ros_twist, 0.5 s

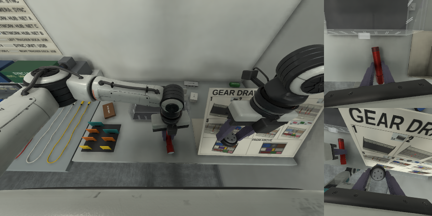R 299 -234 156, 0 0 -100, 0 -100 0, 56. L 346 -28 41, 0 0 -100, 14 -99 0, 25. Base. Head 0 52. Camera 145 0 514, 62 0 -79, 0 -100 0

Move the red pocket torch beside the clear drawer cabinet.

right_twist: {linear: {x: 0.000, y: 0.000, z: 0.000}, angular: {x: 0.00, y: 0.00, z: 0.00}}
right_gripper: {position: 0.049}
left_twist: {linear: {x: 0.017, y: 0.125, z: 0.063}, angular: {x: -0.01, y: -0.01, z: -0.05}}
left_gripper: {position: 0.018}
cmd_vel: {linear: {x: 0.000, y: 0.000}, angular: {z: 0.000}}
head: {pan: 0.00, tilt: 0.00}
